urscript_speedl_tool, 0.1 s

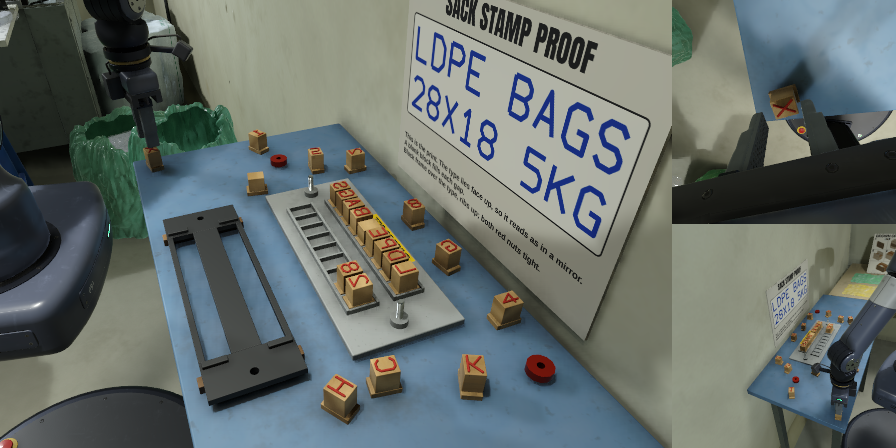R -326 396 812, 0 100 0, 56 0 -83, 36. Camera 460, 0 59 81, 100 1 0

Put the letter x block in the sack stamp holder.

speedl(in_tool([-0.004, 0.001, 0.047, 0.00, 0.00, 0.00]), a=5)
rq_move(172)
